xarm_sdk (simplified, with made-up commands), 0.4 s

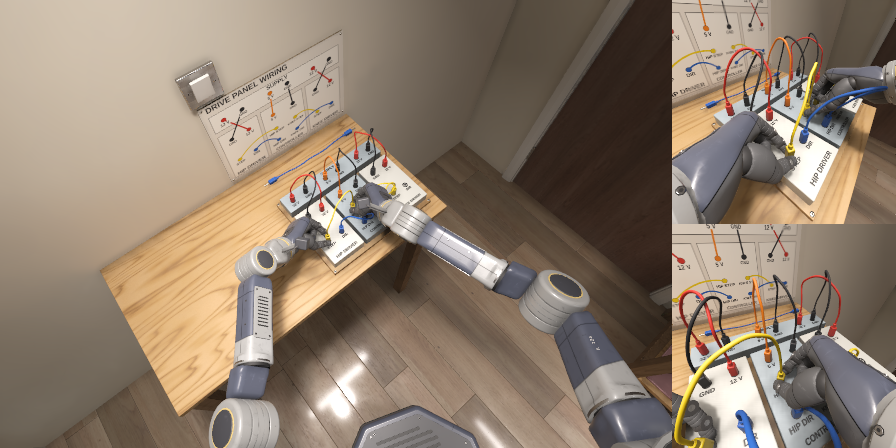R 746 -38 61, 26 51 -82, 91 -42 3, 0, tips 17 40 123, 16 60 126, 7 45 63, -10 43 56, -22 42 51. L 683 61 56, -15 -62 -77, -97 26 -2, 0, tips 20 -39 124, 16 -59 125, 6 -45 62, -10 -43 56, -22 -42 51. Base. Camera 272 141 957, 44 -12 -89, -32 -95 -3
right.set_servo_cartesian([746.5, -38.5, 60.6, 177.7, -34.8, 66.5])
right.set_gripper_position(0)
right.move_thumb(16.9, 39.9, 122.9)
right.move_index(16.1, 59.6, 126.1)
right.move_middle(6.6, 45.2, 62.6)
right.move_ring(-9.8, 43.0, 55.9)
right.move_little(-21.9, 42.0, 50.7)
left.set_servo_cartesian([683.4, 61.5, 56.0, -178.8, -39.5, -105.5])
left.set_gripper_position(0)
left.move_thumb(19.7, -38.6, 123.8)
left.move_index(15.7, -59.1, 125.3)
left.move_middle(6.3, -45.0, 62.5)
left.move_ring(-9.9, -43.3, 56.1)
left.move_little(-22.1, -42.2, 50.7)
base.move(0.0, 0.0, 0.0)

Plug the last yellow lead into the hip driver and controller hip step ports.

right.set_servo_cartesian([744.9, -41.4, 43.9, 179.1, -34.0, 65.3])
right.move_thumb(21.3, 77.0, 100.6)
right.move_index(25.1, 16.1, 98.5)
right.move_middle(5.8, 44.6, 63.5)
right.move_ring(-10.0, 43.2, 56.4)
right.move_little(-21.5, 42.1, 50.7)
left.set_servo_cartesian([683.5, 62.1, 56.1, -179.3, -39.6, -105.3])
left.set_gripper_position(37)
left.move_thumb(20.9, -34.3, 124.1)
left.move_index(15.4, -64.6, 125.3)
left.move_ring(-9.9, -43.4, 55.9)
left.move_little(-21.3, -41.7, 51.4)
